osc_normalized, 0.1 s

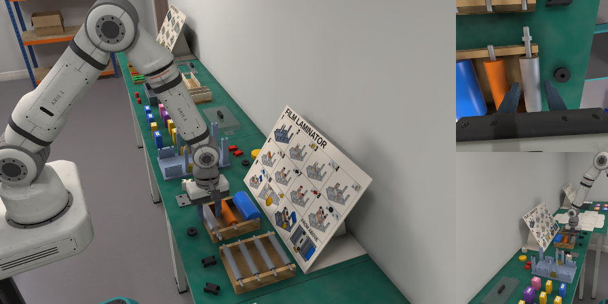R 484 -132 46, 0 0 -100, -100 5 0, 41. Base. Camera 205 -889 789, 35 76 -55, 90 -43 -3

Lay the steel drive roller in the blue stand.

[-0.001, -0.001, -0.019, 0.000, 0.000, 0.000, 0.26, 0.000, 0.000, 0.000]
